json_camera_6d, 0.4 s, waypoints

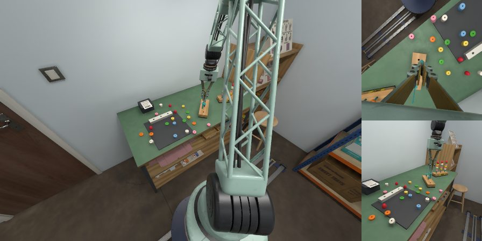R 194 -189 990, -1 70 72, -98 -17 14, 4. Camera 786, 0 -69 -72
{"arm": {"position": [0.194, -0.189, 0.990], "rotation": [-0.220, 0.698, -0.681, -0.975, -0.166, 0.144], "gripper": 0.004}}

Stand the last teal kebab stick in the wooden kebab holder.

{"arm": {"position": [0.209, -0.172, 1.012], "rotation": [-0.220, 0.705, -0.674, -0.975, -0.157, 0.154], "gripper": 0.000}}
